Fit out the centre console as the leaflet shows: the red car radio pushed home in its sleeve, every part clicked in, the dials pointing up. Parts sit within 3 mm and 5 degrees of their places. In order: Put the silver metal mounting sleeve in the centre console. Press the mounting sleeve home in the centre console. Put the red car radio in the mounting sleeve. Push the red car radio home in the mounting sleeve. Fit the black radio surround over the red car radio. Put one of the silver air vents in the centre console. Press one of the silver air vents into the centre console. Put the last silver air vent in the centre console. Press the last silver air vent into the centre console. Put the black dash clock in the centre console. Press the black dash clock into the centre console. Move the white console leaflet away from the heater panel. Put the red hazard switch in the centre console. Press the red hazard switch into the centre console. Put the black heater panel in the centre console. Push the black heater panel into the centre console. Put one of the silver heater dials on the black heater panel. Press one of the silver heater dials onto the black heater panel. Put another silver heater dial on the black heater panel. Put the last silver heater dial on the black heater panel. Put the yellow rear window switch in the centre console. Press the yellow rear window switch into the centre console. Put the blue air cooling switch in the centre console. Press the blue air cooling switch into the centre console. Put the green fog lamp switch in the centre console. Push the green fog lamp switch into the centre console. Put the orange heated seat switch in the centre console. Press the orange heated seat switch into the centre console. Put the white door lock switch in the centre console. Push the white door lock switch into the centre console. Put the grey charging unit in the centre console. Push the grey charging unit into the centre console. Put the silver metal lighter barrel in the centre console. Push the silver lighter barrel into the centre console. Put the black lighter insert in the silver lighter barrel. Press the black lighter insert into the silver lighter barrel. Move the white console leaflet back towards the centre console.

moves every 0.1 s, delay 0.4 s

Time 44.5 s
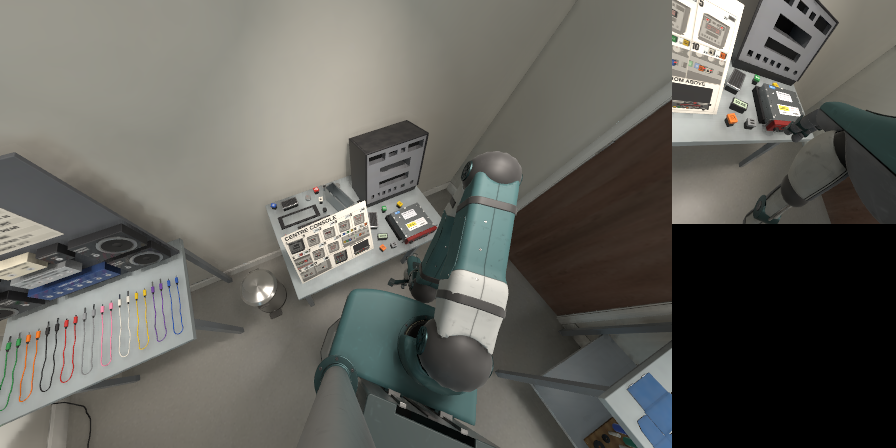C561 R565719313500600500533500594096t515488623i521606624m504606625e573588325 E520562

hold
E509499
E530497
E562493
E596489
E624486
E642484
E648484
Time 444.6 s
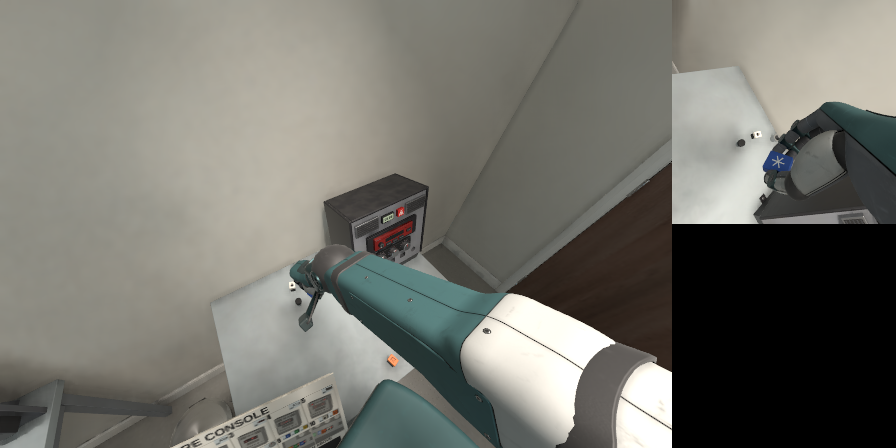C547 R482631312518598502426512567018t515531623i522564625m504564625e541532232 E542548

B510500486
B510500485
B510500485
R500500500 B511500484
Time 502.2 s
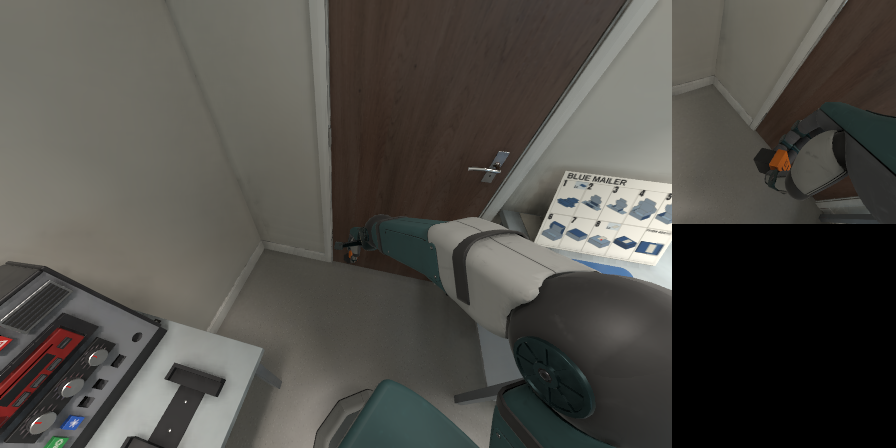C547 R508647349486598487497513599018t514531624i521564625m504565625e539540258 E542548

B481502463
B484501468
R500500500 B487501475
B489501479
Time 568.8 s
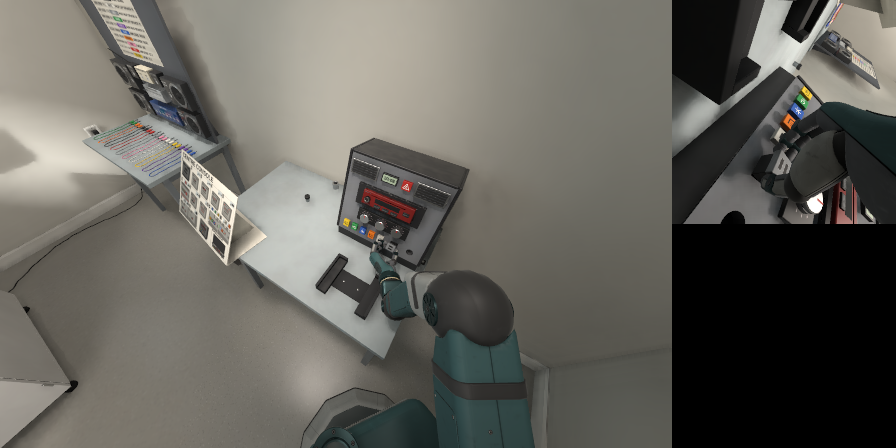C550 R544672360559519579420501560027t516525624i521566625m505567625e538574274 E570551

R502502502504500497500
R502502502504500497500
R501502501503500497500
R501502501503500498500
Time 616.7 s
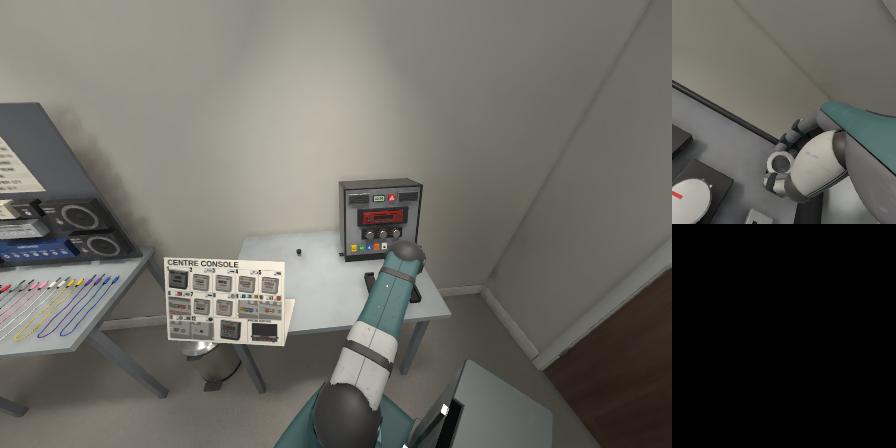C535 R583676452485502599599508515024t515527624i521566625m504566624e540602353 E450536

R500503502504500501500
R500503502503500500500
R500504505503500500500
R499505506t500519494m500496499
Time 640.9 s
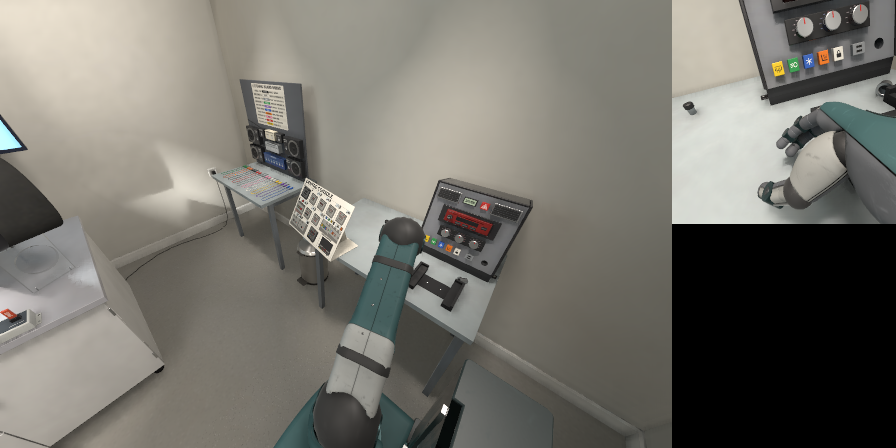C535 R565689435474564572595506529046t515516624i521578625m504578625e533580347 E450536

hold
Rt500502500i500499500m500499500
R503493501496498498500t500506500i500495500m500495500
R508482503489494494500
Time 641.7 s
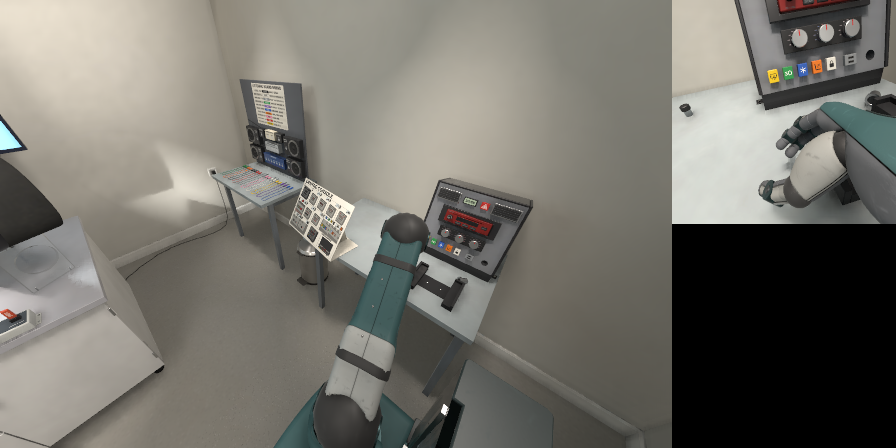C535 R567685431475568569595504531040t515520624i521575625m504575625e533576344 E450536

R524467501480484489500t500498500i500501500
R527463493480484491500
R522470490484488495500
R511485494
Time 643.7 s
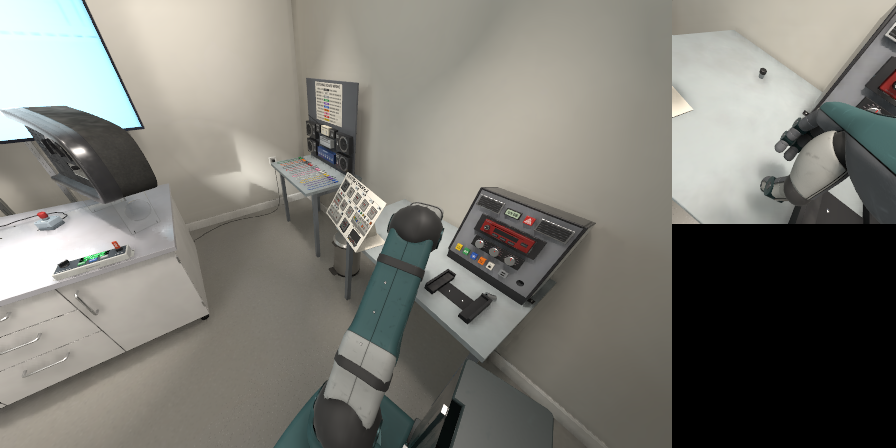C535 R582663429481597516577505564033t515523624i521571625m504571625e534565336 E450536

R500500501 B467498555
B473499544
R500500501 B480499533
R500500500 B488499521
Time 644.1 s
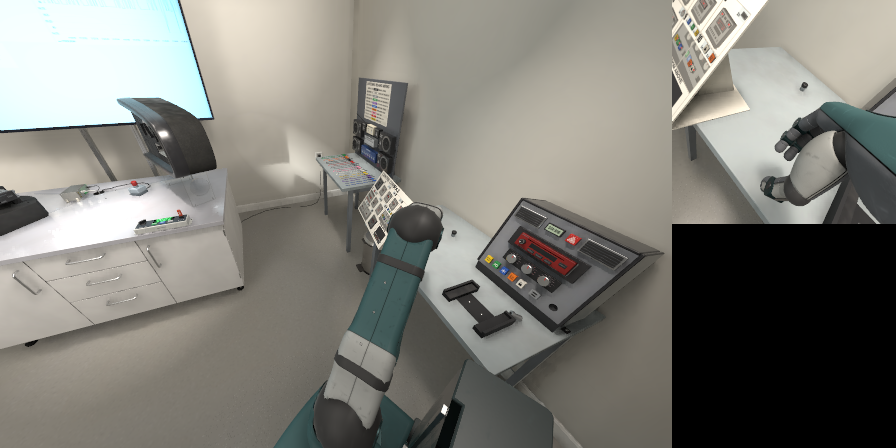C535 R582663429481597516577505564033t515523624i521571625m504571625e533565336 E450536

R500500500 B494499508
R501500500 B491499498
B479500490
B465500482
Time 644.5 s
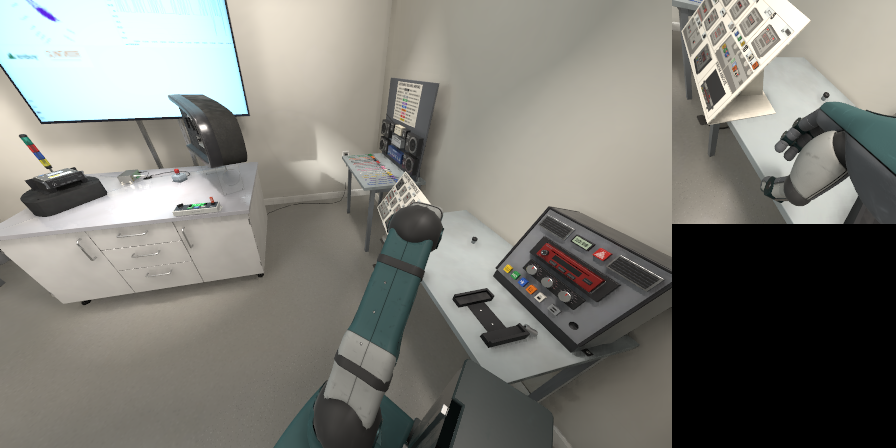C534 R582663430481597516577505564033t515523624i521571625m504571625e533565335 E450536

B453501476
R500500499 B444501472
B439501470
B438502469
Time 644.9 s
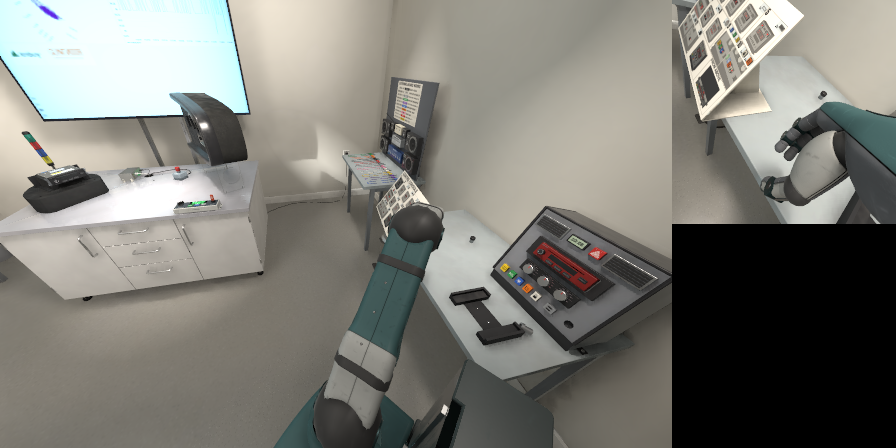C535 R583663429481597516577505564033t515523624i521571625m504571625e532565336 E450536

B441502470
B447501474
B457501481
B469501485
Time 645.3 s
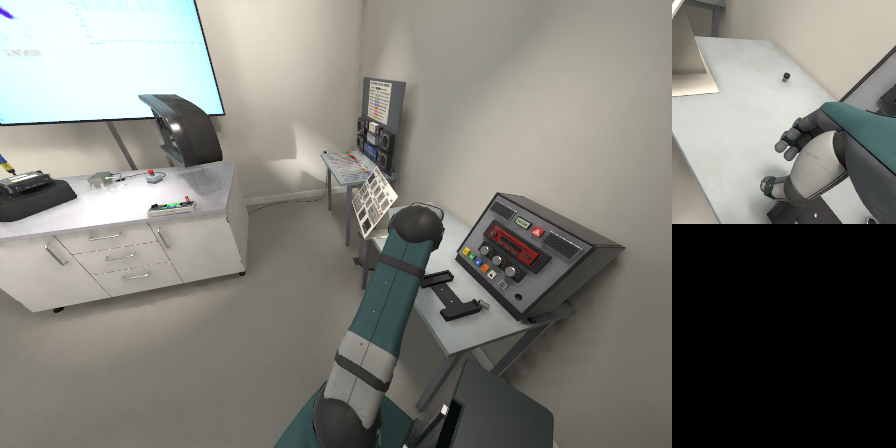C535 R582663429481597516577505564033t515523624i521571625m504571625e530565337 E450536

R499500501 B483500492
hold
hold
hold
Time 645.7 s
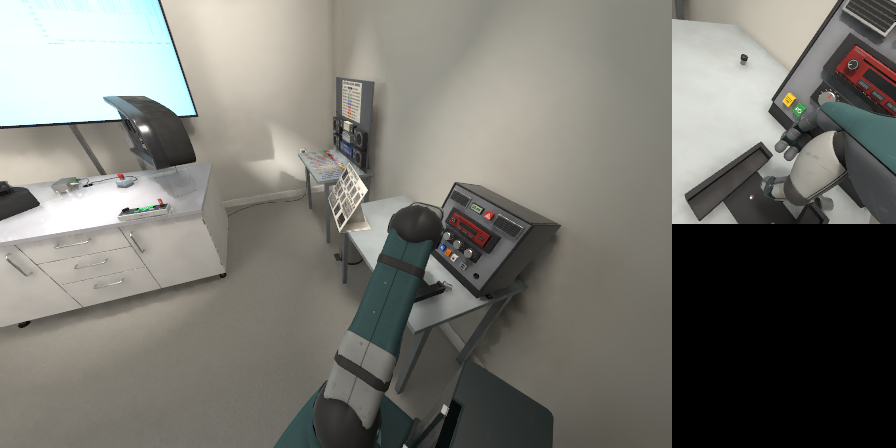C534 R582663429481597516577505564033t515523624i521571625m504571625e532565336 E450536

hold
hold
hold
hold
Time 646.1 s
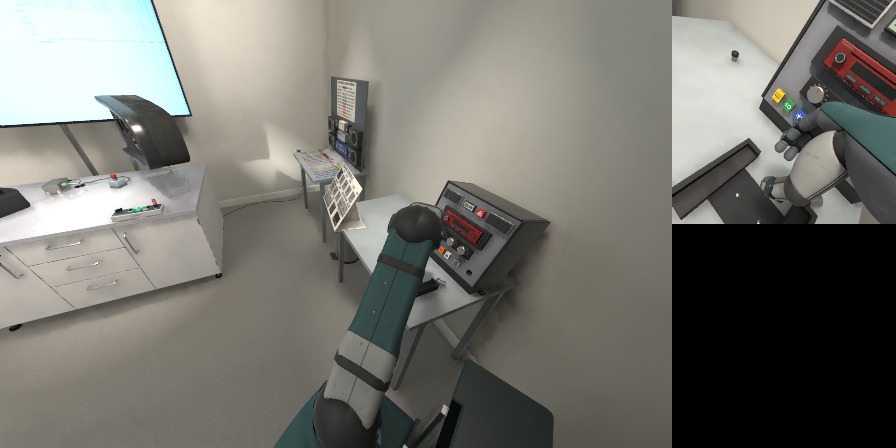C535 R582663429481597516577505564033t515523624i521571625m504571625e534565335 E450536

hold
R514507498492493498500
R526514497485486495500
R526518497484482495500
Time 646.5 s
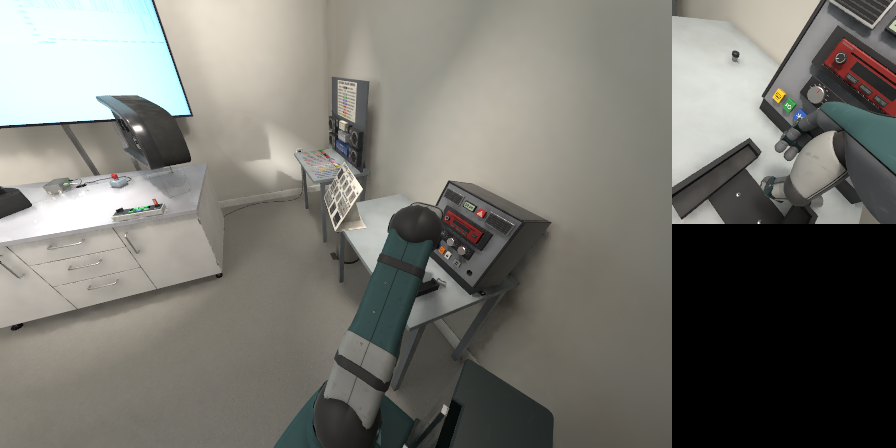C535 R582663429481597516577505564033t515523624i521571625m504571625e534565335 E450536

R519517496485481495500
R512516494486480495500
R510516494487479496500
R515519493489481497500
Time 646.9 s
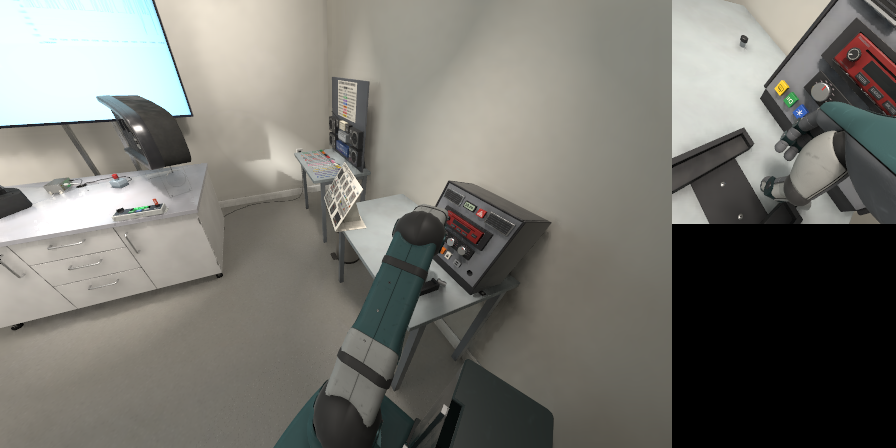C535 R589667428484599500568511572033t515523624i521571625m504571625e537570337 E450536

R521521490491485497500
R525522489494489497500
R525521491496493497500
R522518492498496498500
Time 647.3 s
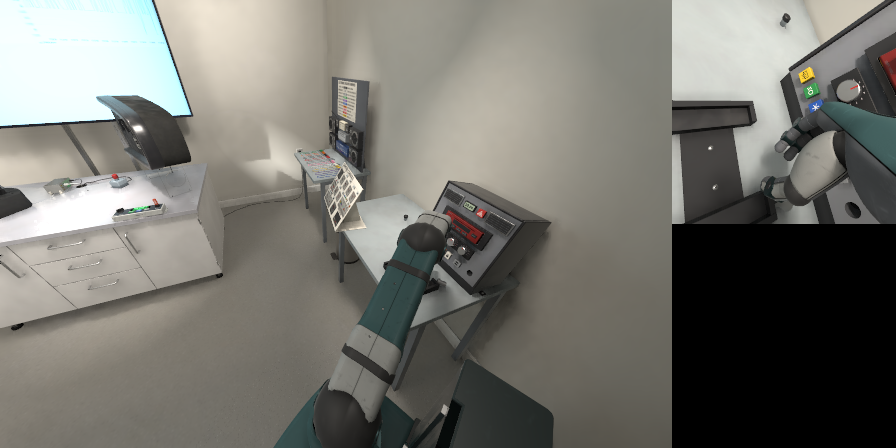C535 R595674425494597477545524586033t515523624i521571625m504571625e542580342 E450536

R517514493500498498500
R512509495
R509506496500500499500
R507504498
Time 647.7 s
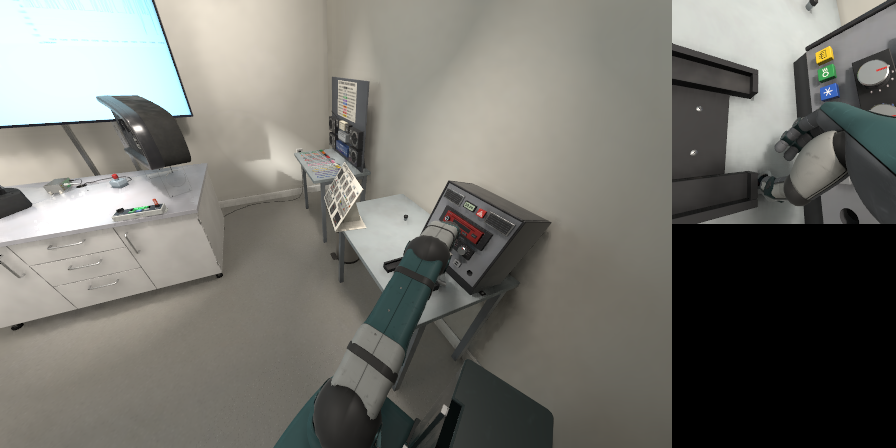C535 R605683420501595468534530589033t515523624i521571625m504571625e548591344 E450536

R504503499500500499500
hold
R500500500
R500500500
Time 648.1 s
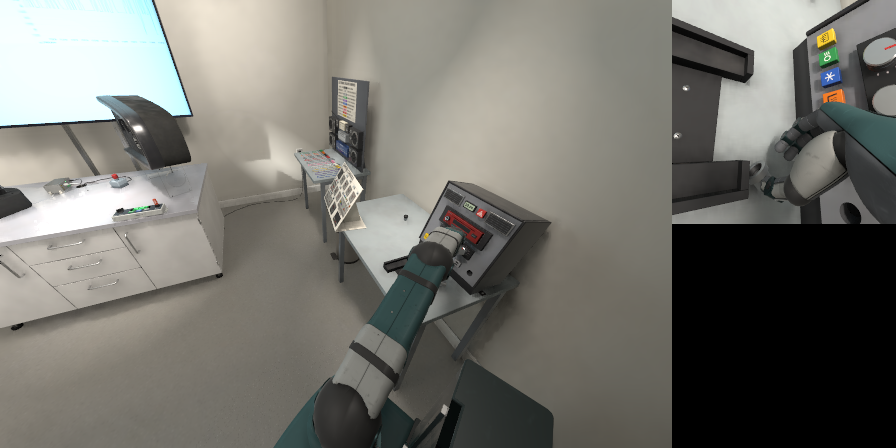C535 R610686418503595468533529590033t515523624i521571625m504571625e551595344 E450536

R500500500500500500500
R500500499
R501504497500498499500
R502508495499496498500
R502510494
R502510495499498499500
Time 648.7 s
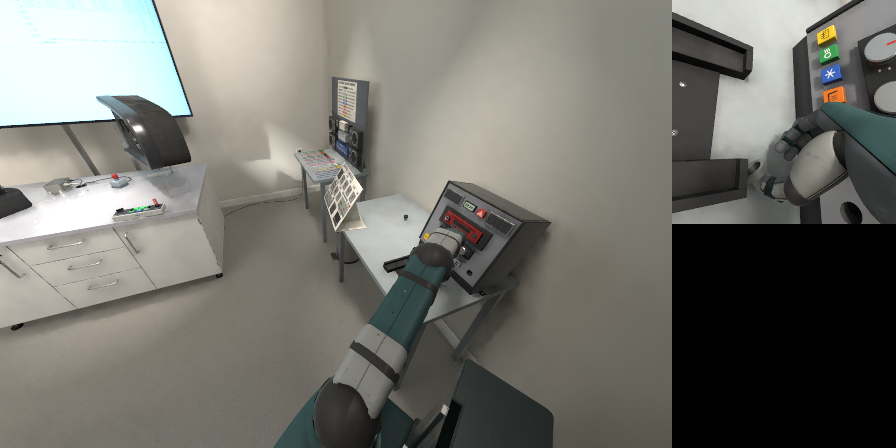C535 R611687418504595468533529590033t515523624i521571625m504571625e551596343 E450536

R502509496500498499500
R501508496
R500506497
R500504498
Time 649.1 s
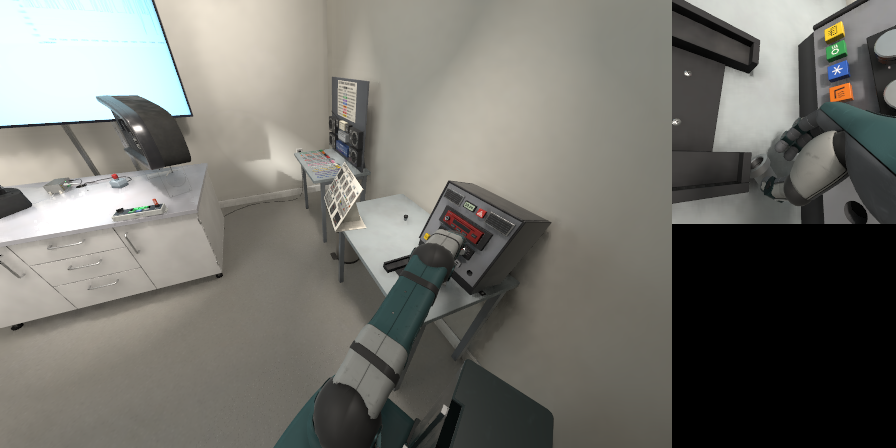C535 R612690417507594468530529591033t515523624i521571625m504571625e552596343 E450536

R500503499
R500502500
R500501500
R500501500
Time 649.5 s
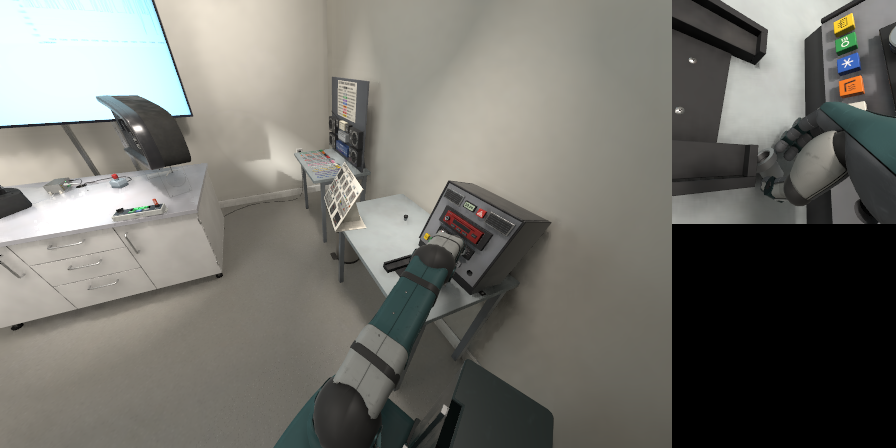C535 R612693415508594468529529591033t515523624i521571625m504571625e552597343 E450536

hold
hold
hold
R500502499500500500500
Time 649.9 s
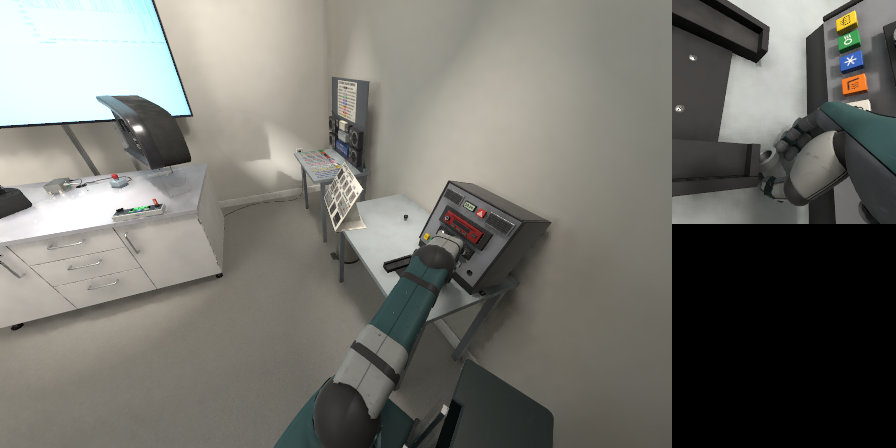C535 R612694415508594468529529591033t515523624i521571625m504571625e553597343 E450536

R500504498
R500505497
R500505498
hold
hold
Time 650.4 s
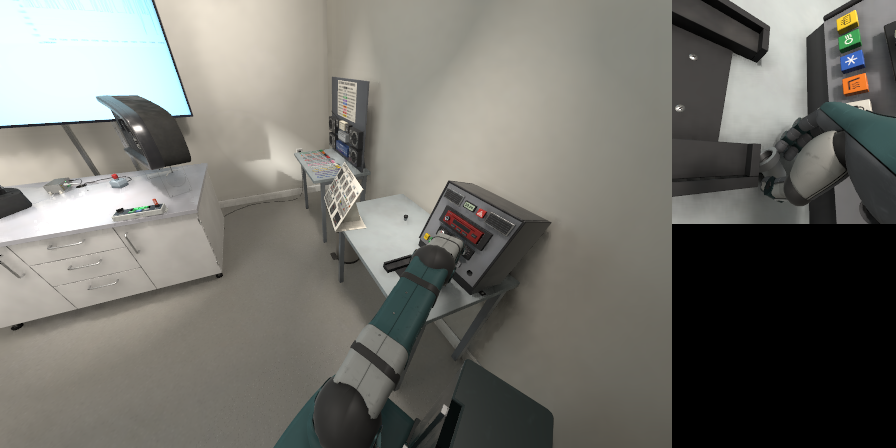C535 R612695415508594468529529591033t515523624i521571625m504571625e553597343 E450536

hold
Rt500511500i500490500m500489500
Rt500504500i500498500m500499500
Rt501511498i500493499m500497499
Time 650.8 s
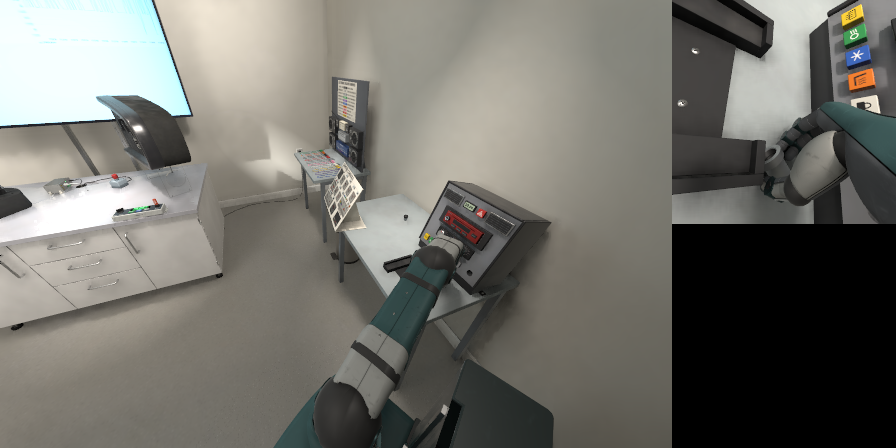C535 R612697414508594468529529591033t515523624i521571625m504571625e553598343 E450536

Rt501516495i499491497m500497498
R500498500t501517495i499489497m500494498
R501494500t501516495i499488496m500493498
R501491500t501510498i500492498m500495499
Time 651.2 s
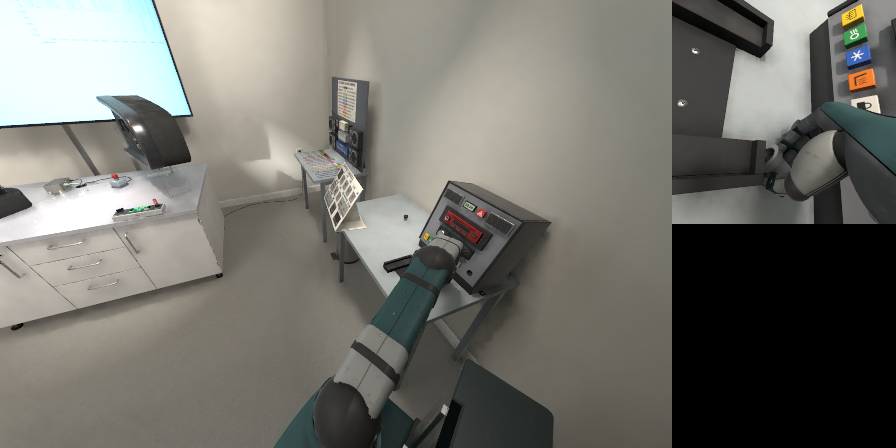C535 R612697414508594467529529591024t515528624i521566625m504567625e553598343 E450536

R500490501
R500489500t501510497
R499488500t501511497
R498487498
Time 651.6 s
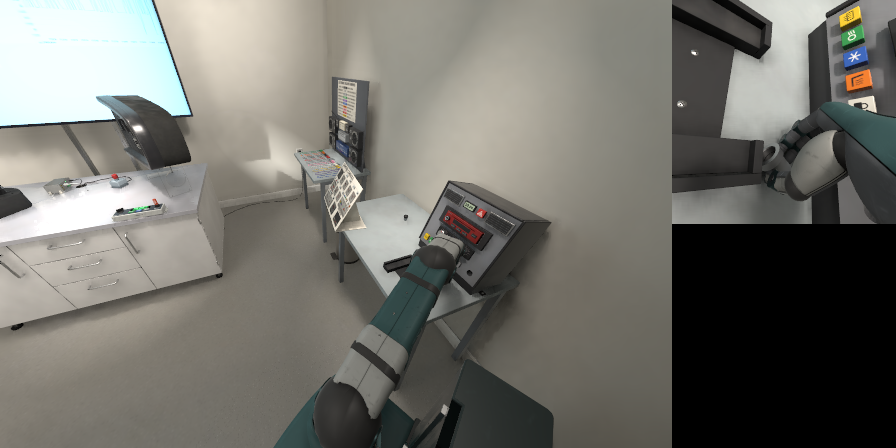C535 R613695414508594467529529591019t515531623i521565625m504566624e553597343 E450536

R495486498
R494484498
R493483498
R494485498
